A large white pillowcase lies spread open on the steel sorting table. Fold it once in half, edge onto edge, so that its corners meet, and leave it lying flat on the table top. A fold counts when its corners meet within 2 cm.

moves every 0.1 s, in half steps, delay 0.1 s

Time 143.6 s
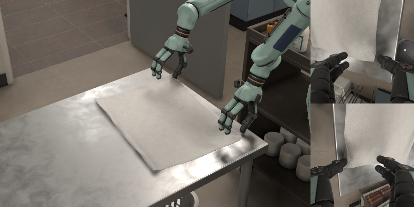C535 R513784718465590475426457447082t500446676i515550678m485550678e615681722 L573784625465590474573543553080t500552677i515449678m485450678e634648608

R521468514 L521470514
R522450515 L518454513
R521438514 L515442513
R514426509 L512430510
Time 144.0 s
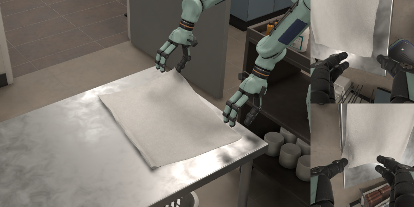C535 R518775721465590475426457447080t500448676i515550678m485550678e621674723 L577775628465590475573543553081t500552677i515449678m485450678e638643604

R507422507 L511424509
R504426504 L507430507
R504438504 L504442507
R503456503 L503458503
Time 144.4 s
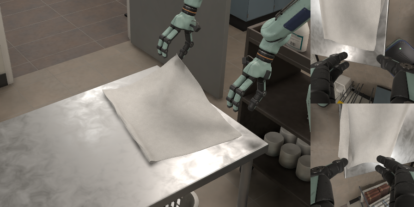C535 R519760723465590475426457447080t500448676i515550678m485550678e624667721 L579761629465590475573543553081t500552677i515449678m485450678e641636596

R500472500 L501470501
R499486499 L500484500
hold
hold
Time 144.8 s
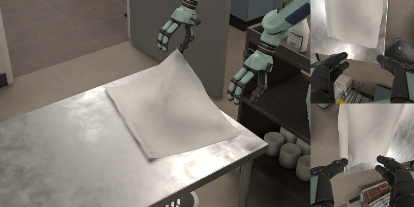C535 R519756723465590475426457447080t500448676i515550678m485550678e625665720 L579756630465590475573543553081t500552677i515449678m485450678e642634593

hold
hold
hold
R501504501 L483504502503506497500t500502500i500498500m500498500
R500510503 L464510509503512494500t500505500i500495500m500494500
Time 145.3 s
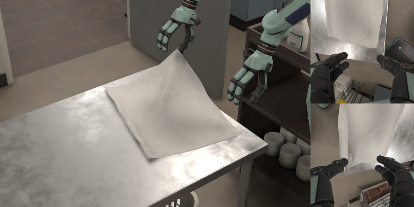C535 R519756723465590475426457447080t500448676i515550678m485550678e625665720 L579757630465590475573543552081t500552677i515449678m485450678e642634593

R500518503 L443516515503516489500t500508500i500492500m500491500
R500522503 L428520520503522486500t500510500i500489500m500489500
R500526506 L417522522506526483500t500511500i500488500m500489500
R500526506 L413522521506530480500t500512500i500488500m500488500
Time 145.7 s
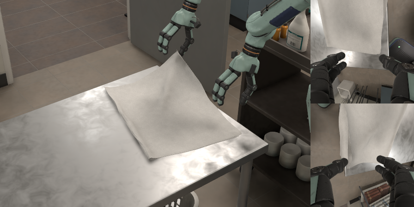C535 R519761724466590475426457447080t500448676i515550678m485550678e624667721 L564761634471594482585534540103t500563677i515438679m485438678e626638593

R501526507 L407524521506530480500t500512500i500488500m500488500
R500526506 L404526520508530482500t500512500i500489499m500488499
R500526506 L407528523508528482500t500511500i500489499m500489499
R498526507 L413528524506526483500t500510500i500489500m500489500
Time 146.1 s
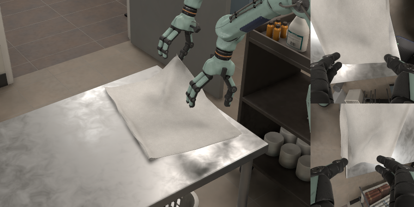C535 R519766725466590475426457447080t500448676i515550678m485550678e623671722 L545766639482598491596520522131t500578677i515424678m485424678e605648589

R500522506 L419534521506524486500t500509500i500489500m500489500
R500520506 L423540520508524488500t500509501i500489500m500493501
R500516506 L426542517508522488500t500505501m500493500
R500516506 L427542516506520489500t500504500
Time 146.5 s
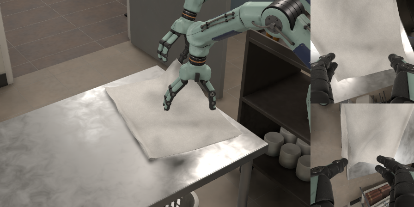C535 R519771726466590475426457447080t500448676i515550678m485550678e622673724 L528774644492600497599509505153t500589677i515410678m485412678e588663589

R501516504 L434540517505516490500t500503499
R501514501 L444536519503514492500
R501510501 L456528514503512494500
R501508499 L467520509503510494500
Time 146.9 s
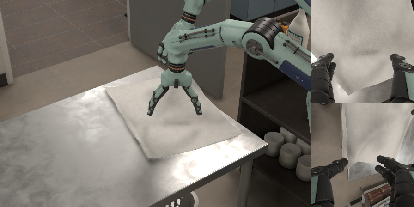C535 R519774727465590475426457447080t500448676i515550678m485550678e622675724 L516782647499600499600501494153t500592676i515409678m485409678e578681591

L481510504
R501500499 L493504501
hold
hold
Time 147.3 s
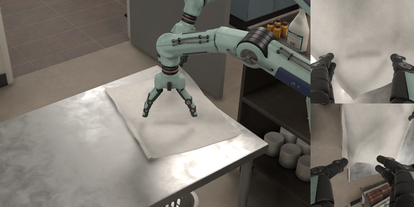C535 R519774727466590475426457447080t500448676i515550678m485550678e622675724 L514783648500600500600500492153t500592676i515409678m485409678e577685592

hold
L500508500
L501518501
L501526501
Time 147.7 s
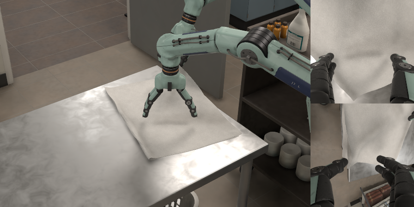C535 R519774727466590475426457447080t500448676i515550678m485550678e622675724 L514785648500600500600500492153t500592676i515409678m485409678e577686592

L500530500
L500526500
L500522500
L500514500
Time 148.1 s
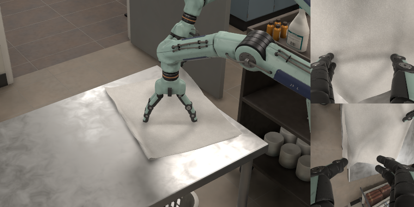C535 R519774727466590475426457447080t500448676i515550678m485550678e622675724 L514791648500600500600500492153t500592676i515409678m485409678e576689593

L500510500
hold
L499500499
R496500496 L497500494
